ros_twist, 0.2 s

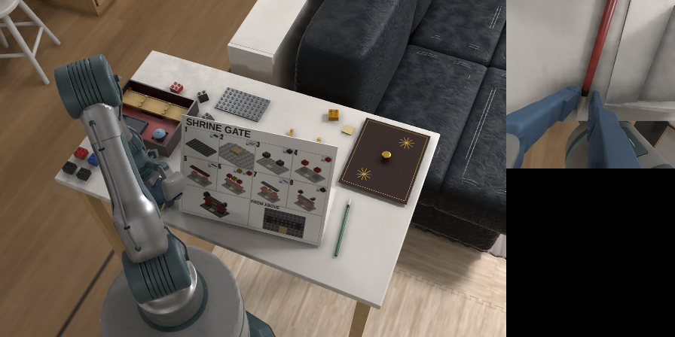R 341 83 19, -11 -31 -94, -34 -88 33, 18. Base. Camera -457 -317 1376, 56 10 -82, 7 -100 -7

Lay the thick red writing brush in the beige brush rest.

twist: {linear: {x: 0.000, y: 0.001, z: -0.036}, angular: {x: 0.00, y: 0.00, z: 0.00}}
gripper: {position: 0.018}
cmd_vel: {linear: {x: 0.000, y: 0.000}, angular: {z: 0.00}}
